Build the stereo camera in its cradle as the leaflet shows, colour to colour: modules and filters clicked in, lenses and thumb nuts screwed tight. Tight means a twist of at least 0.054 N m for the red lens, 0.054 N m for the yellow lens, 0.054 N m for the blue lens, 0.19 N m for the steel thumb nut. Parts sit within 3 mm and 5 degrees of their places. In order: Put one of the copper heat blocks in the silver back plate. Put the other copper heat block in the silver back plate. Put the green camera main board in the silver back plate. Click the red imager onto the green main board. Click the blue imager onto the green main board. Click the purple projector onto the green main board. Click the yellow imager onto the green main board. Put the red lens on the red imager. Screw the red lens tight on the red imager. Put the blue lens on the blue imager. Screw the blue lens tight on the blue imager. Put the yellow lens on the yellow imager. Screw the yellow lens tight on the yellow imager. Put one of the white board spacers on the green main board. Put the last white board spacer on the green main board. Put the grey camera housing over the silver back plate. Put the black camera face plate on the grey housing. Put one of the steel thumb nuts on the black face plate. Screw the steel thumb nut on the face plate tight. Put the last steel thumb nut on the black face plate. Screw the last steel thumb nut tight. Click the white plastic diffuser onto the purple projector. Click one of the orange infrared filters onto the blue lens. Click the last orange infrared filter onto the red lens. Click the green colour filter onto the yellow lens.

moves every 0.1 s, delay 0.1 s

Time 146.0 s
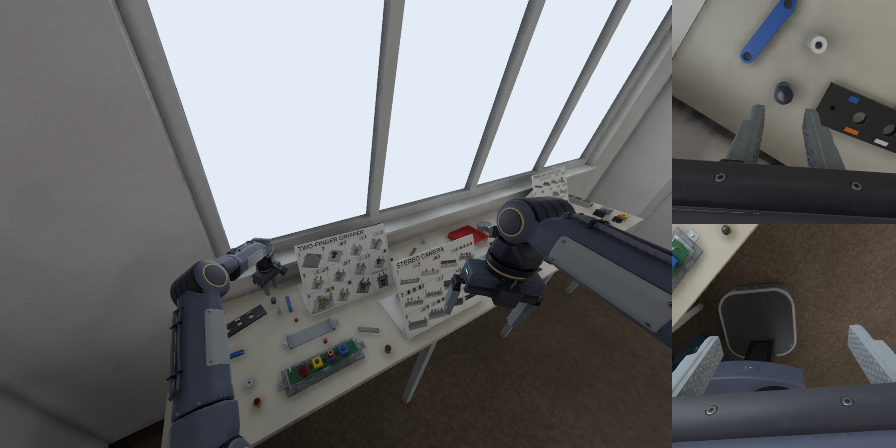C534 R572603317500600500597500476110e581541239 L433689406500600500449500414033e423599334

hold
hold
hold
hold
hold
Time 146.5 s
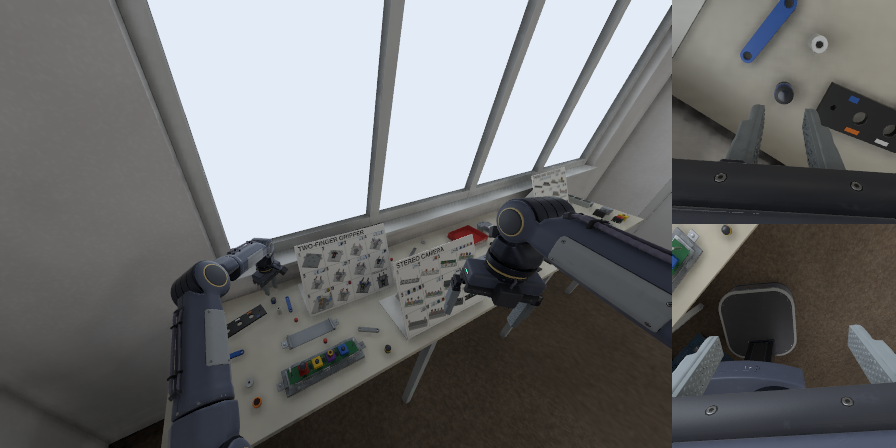C534 R572603317500600500597500476110e581541239 L433689406500600500449500414033e424599334

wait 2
L500509499
L500521499
L499530499
L499532499
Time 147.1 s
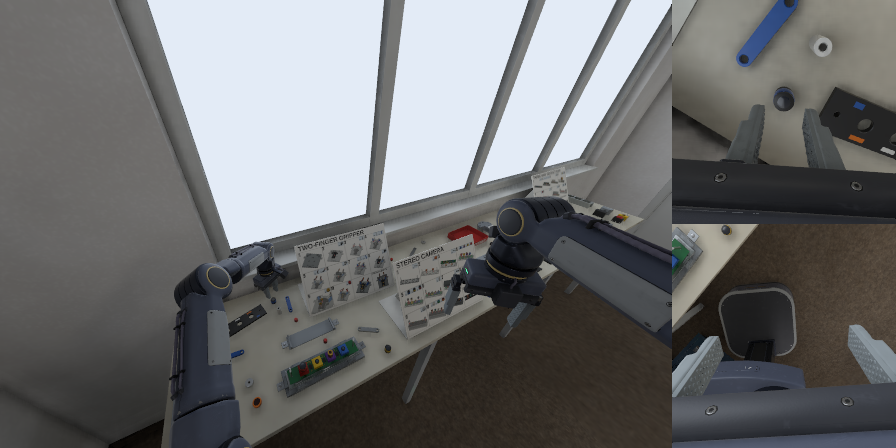C534 R572603317500600500597500476110e581541239 L432697406500600499449500414033e424605336

L499526499
L500517499
L500508499
hold
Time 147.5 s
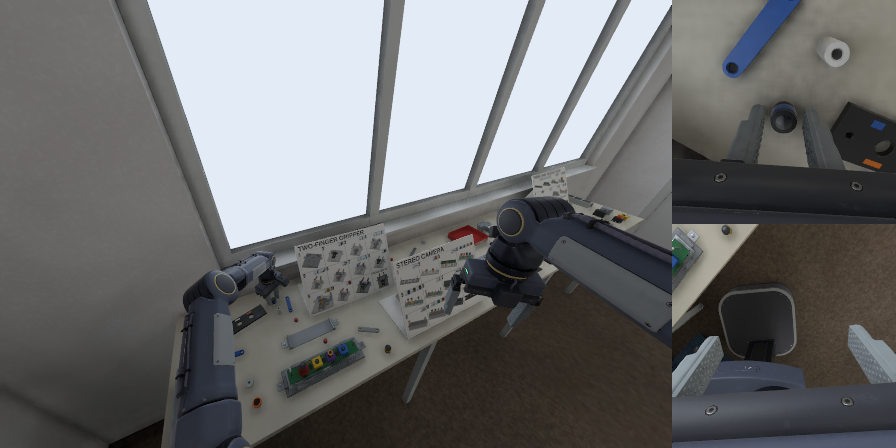C534 R572603317500600500597500476110e581541239 L432706406500600499449500414033e425610337

hold
hold
L500498499500500500467
hold
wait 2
